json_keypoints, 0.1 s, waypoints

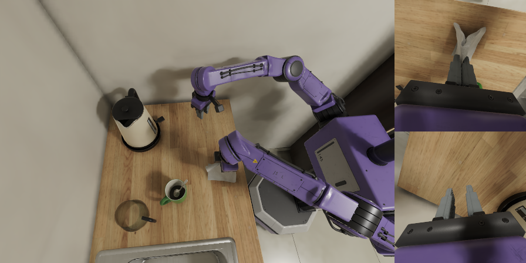R 620 -281 1033, 0 0 -100, 71 71 0, 26. L 564 -49 1038, 0 -12 -99, 4 99 -12, 6. Camera 686 167 1724, -4 -46 -89, -100 9 0
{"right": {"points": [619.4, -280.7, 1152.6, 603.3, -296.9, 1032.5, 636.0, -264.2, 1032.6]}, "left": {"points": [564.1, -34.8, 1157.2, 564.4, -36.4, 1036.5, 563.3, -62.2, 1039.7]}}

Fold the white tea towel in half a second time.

{"right": {"points": [619.0, -280.6, 1152.5, 603.4, -296.8, 1032.4, 636.2, -264.3, 1032.7]}, "left": {"points": [564.4, -20.3, 1165.8, 564.8, -28.6, 1045.5, 563.8, -51.5, 1049.3]}}
